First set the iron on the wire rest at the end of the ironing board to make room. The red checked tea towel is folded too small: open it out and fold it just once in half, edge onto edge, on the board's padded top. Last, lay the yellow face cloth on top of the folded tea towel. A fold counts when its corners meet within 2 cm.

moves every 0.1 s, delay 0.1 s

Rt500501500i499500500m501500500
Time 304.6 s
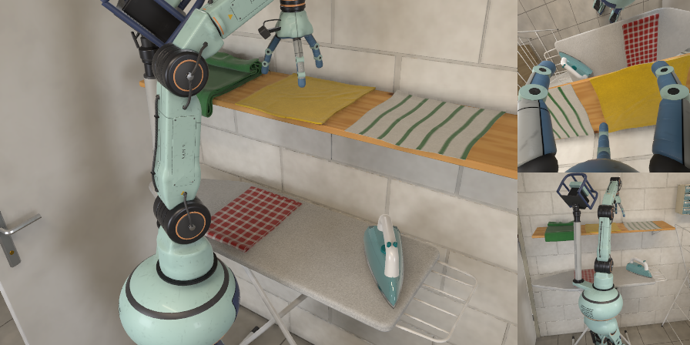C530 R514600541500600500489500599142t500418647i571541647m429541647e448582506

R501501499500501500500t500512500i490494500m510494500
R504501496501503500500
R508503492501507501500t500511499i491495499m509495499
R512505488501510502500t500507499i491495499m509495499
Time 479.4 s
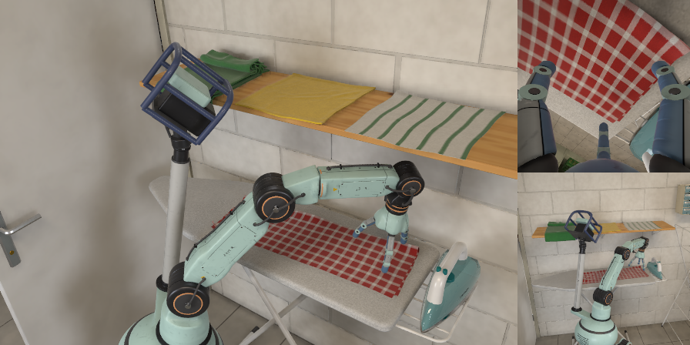C530 R571730521483598512579521442142t500418647i571541646m429541647e495670507

R502508495
R502512493
R503515493
R503516493
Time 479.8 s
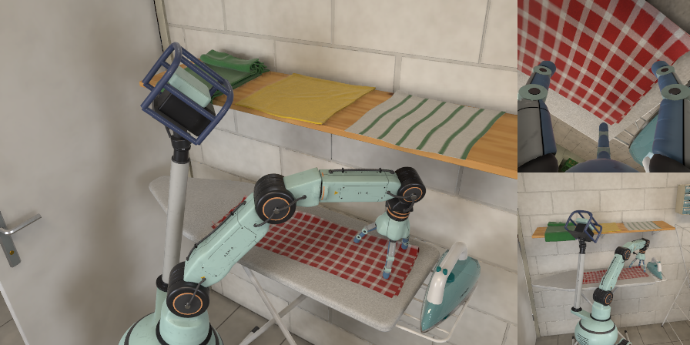C530 R571734518483598512579521443142t500418647i571541646m429541647e495671506

R502515494
R501512496
R501509498
R500507500
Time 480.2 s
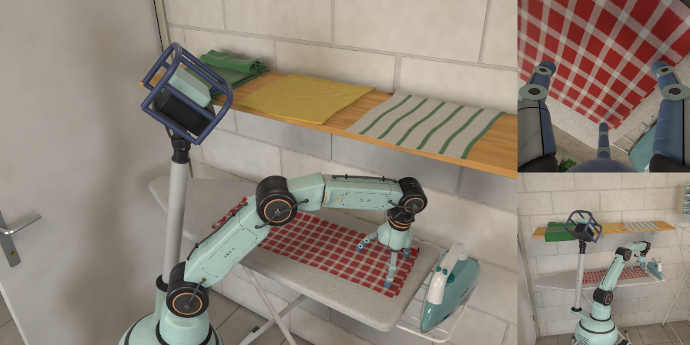C530 R572740516483598512579521443142t500418647i571541646m429541647e496672505

R500505500
R500503500
R501502500
R501501501
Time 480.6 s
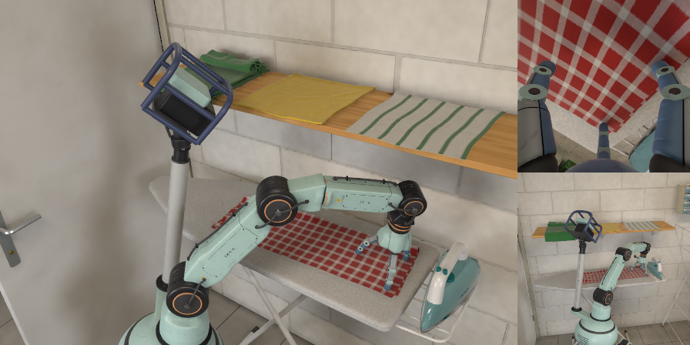C530 R572742516483598512579521442142t500418647i571541646m429541647e497672505

R502500502m500501500
R504500503
R505501504i501501500
R506501504
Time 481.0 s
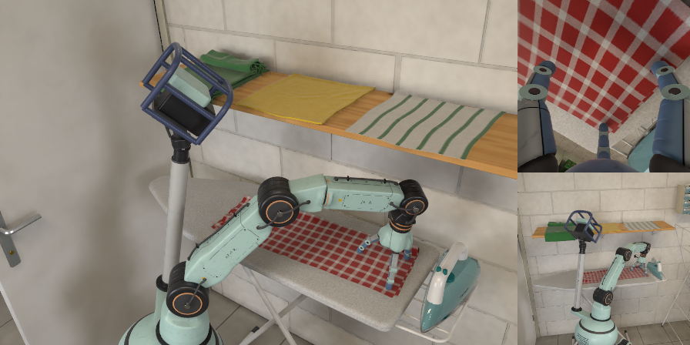C530 R574742517483598512579521442142t500418647i570541647m428541646e497673506

R506500503
R504501503
R503501502
hold
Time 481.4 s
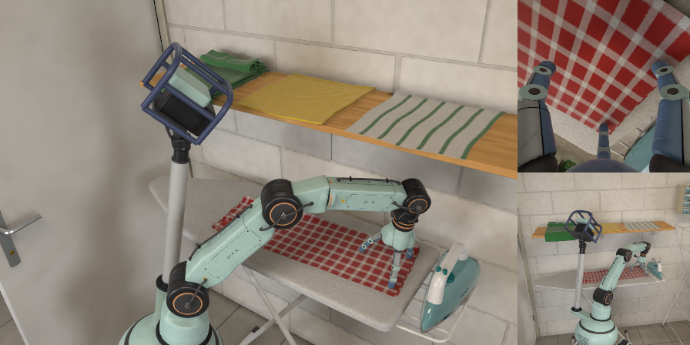C530 R576742518483598512579521442142t500418647i571541647m428541646e499675506

Rm502500500
R501500500
hold
hold
R501501501
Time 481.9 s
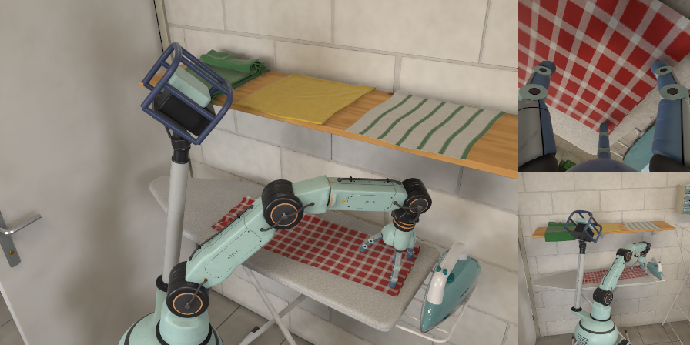C530 R576742518483598512579521442142t500418647i571541647m430541646e500675506

R502501502i501501499m499500500
R503501502
R504501502
R503501502
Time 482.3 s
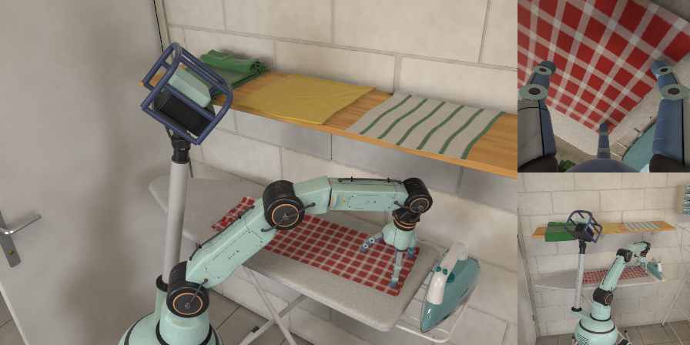C530 R577742519483598512579521442142t500418647i571541647m428541646e501676506

R502500502
R501499501m501500501
R500497500
R499493500
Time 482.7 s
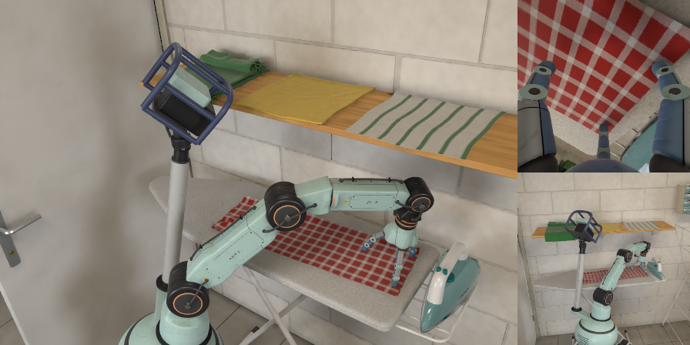C530 R578742520483598512579521442142t500418647i571541646m428541646e502677507

R498489500
R495486500
R491484500i500500501
R489484501
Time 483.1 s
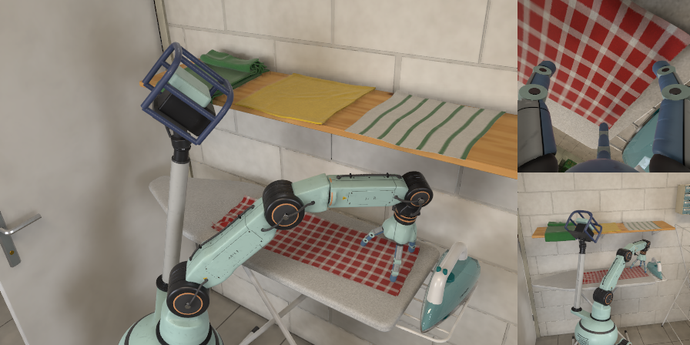C530 R576737520483598512579521442142t500418647i572541646m429541647e501676507

R490486501
R492490500i499499500
R495494500
R497497500
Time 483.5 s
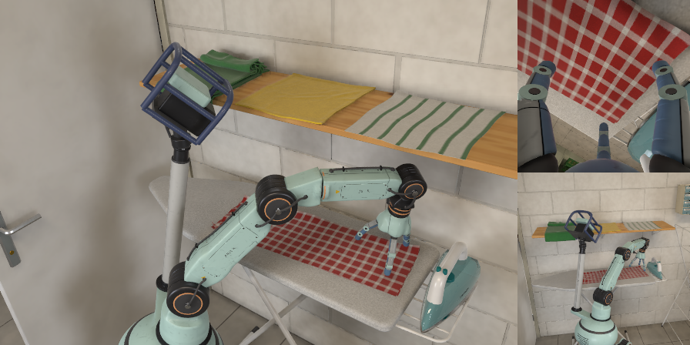C530 R572731520483598512579521442142t500418647i571541647m429541647e496672507

hold
hold
hold
R494499497t500512500i490494500m510494500
R487497493499500499500
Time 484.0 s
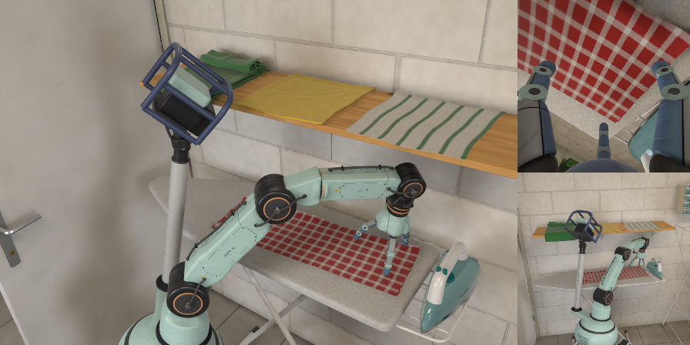C530 R572731520483598512579521442142t500419647i571541647m429541647e496671507

R476494488498500497500t500511500i490495500
R466493483498500496500t500507500i491495500m507496499
R457490479497499495500t500506499i490495499m508495499
R453488478496499495500i491494499m509495499
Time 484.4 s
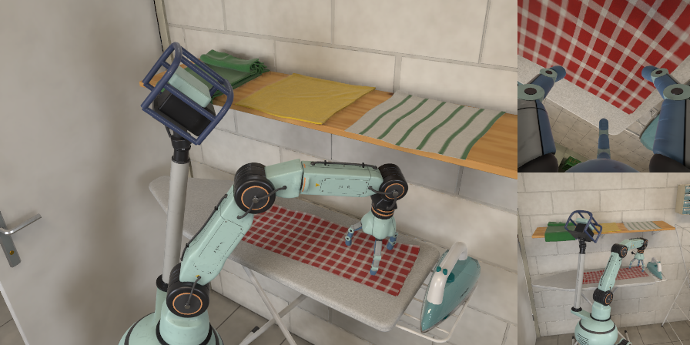C530 R559728514488599510580515442118t500433647i557533647m441534647e483661505

R451485479496498495500t500505500i490494500m509495500
R453481482497497496500t500507500i489494500m510494500
R454476486497496497500t500508500i489494500m511494500
R455472490497496497500t500508500i489494500m510494500
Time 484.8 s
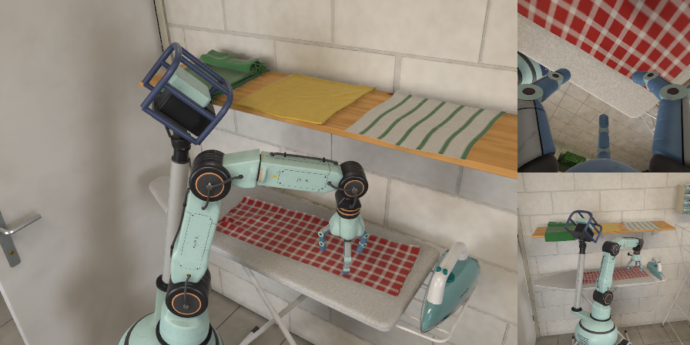C530 R538721505496600504583506445095t500440647i545526646m453527647e458649503

R457467495498495497500t500508500i490494500m510494500
R461463499498494499500t500508500i490494500m510494500
R467459505498495500500t500508500i490494500m510494500
R474455510499495500500t500511500i496498500m509495500
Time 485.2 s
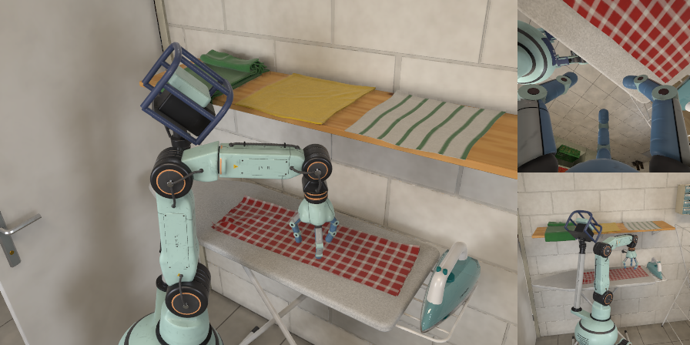C530 R520706504500600501587500451071t500450647i533519646m464520647e435645503

R479451514500495500500t500512500i496498500m504498500
R482450516500496501500t500512500i498499500m504498500
R485454516500496501500t500503500i495497499m505497499
R488461514500496501500t500512496i481489493m520489493
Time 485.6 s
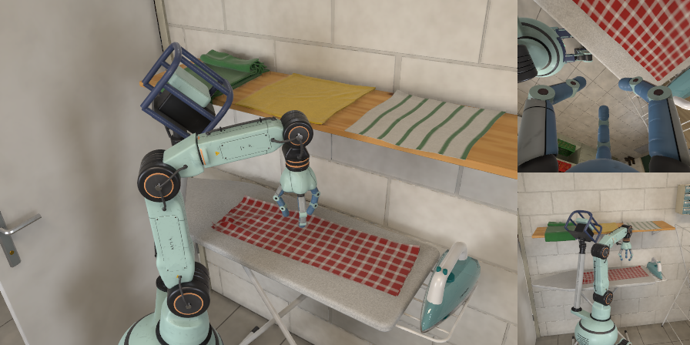C530 R511685510501600500590499457053t500464647i528517646m471517647e427645501

R491472510t500504499i496497499m505497499
R495482507500499501500t500517495i485491493m516491493
R498491504t500498502i510506503m490506503
hold
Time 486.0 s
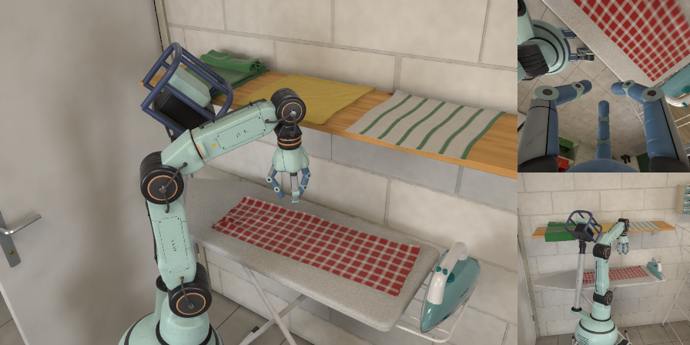C530 R508675514501600500592499460025t500475644i516509642m485509642e428645498

hold
Ri506503502m494503502
R500499500i502501501
R500496500
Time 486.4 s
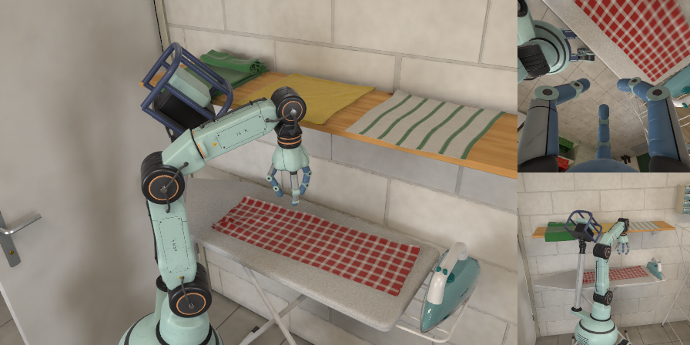C530 R508674515500600500592500460047t500468646i527516646m473516646e429645498

R499492500e499491501
R499487500e497483501
R499482500e497478501
R500478500e499478501
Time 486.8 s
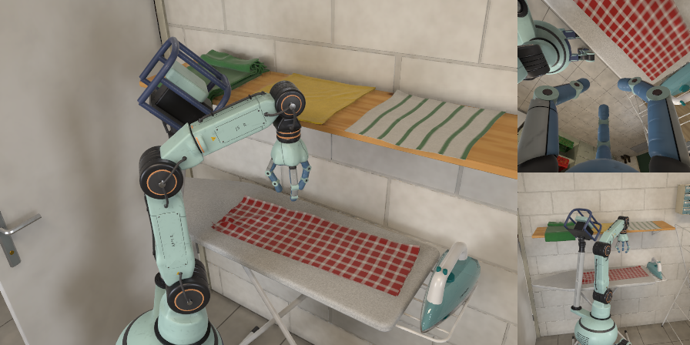C530 R507670514500600500592500460048t500468646i528516647m472516647e428641498

R500473500e501478502
R500475500e501479501
R500479500e500479501
R500482500e499479501
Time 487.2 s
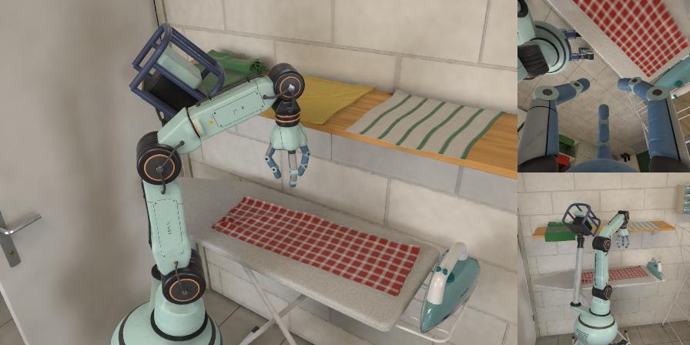C530 R507659514500600500592500460048t500468646i528516647m472516647e429631499

R501481500e499479501
R501480500e500479501
R501480500e500480501
R500481500e500480500
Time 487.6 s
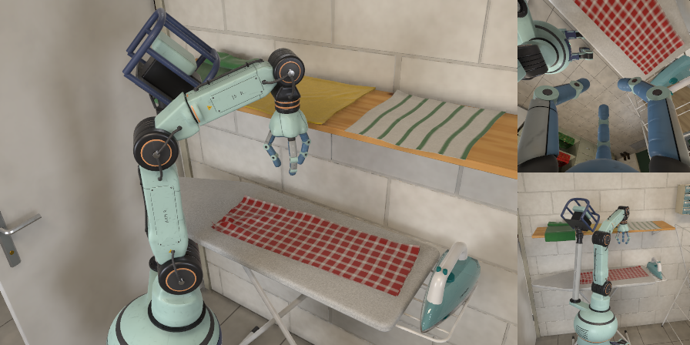C530 R507650514500600500592500460048t500468646i528516647m472516647e429622499

R500481500e500481500
R501479500e501481501
R501479500e501481501
R500480500e500481500
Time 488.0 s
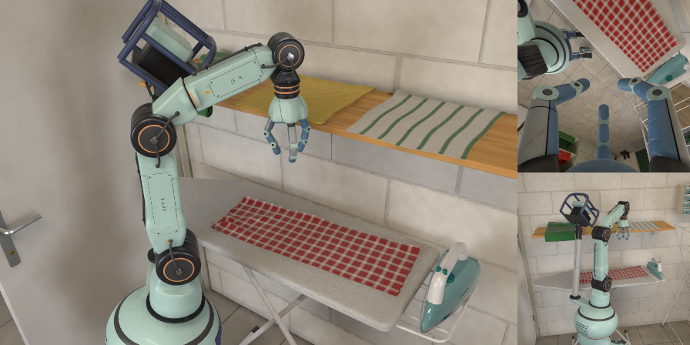C530 R508641514500600500592500460048t500468646i528516647m472516647e429614499

R500481500e500481500
R500481501e500481500
R500480501e500480500
R501480500e500480500
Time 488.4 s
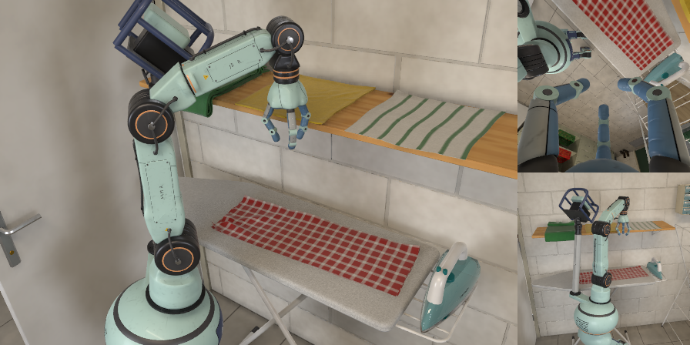C530 R507632515500600500592500460048t500468646i528516647m472516647e429605499

R501480500e499479500
R500483500e497478500
R500487500e496479500
R500493500e497487500
